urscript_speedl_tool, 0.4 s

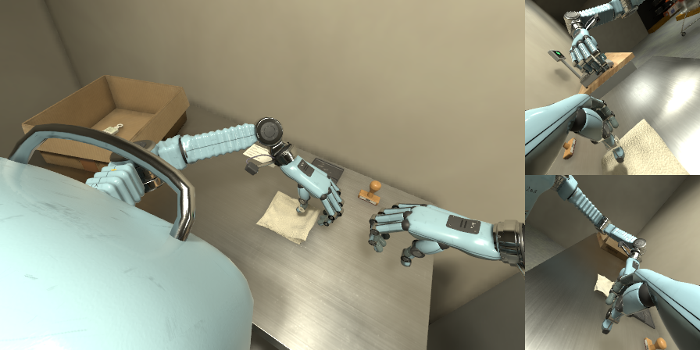R 296 420 255, -1 100 1, -76 -1 65, 34, tips 16 64 127, 25 114 127, 7 114 127, -12 115 122, -28 117 106. L 172 506 410, 0 100 1, -88 0 48, 45, tips 16 -59 127, 24 -120 128, 7 -121 128, -12 -121 123, -28 -124 106. Camera 1462, 6 68 73, 100 -9 0

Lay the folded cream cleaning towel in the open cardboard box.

speedl(in_tool([0.000, -0.003, -0.001, 0.00, 0.00, 0.00]), a=5) # right
rq_move(175) # right
set_thumb([0.000, 0.000, 0.000]) # right
set_index([0.000, 0.000, 0.000]) # right
set_middle([0.000, 0.000, 0.000]) # right
set_ring([0.000, 0.000, 0.000]) # right
set_little([0.000, 0.000, 0.000]) # right
speedl(in_tool([0.002, 0.001, 0.001, 0.00, 0.00, 0.00]), a=5) # left
rq_move(148) # left
set_thumb([0.000, 0.000, 0.000]) # left
set_index([0.000, 0.000, 0.000]) # left
set_middle([0.000, 0.000, 0.000]) # left
set_ring([0.000, 0.000, 0.000]) # left
set_little([0.000, 0.000, 0.000]) # left
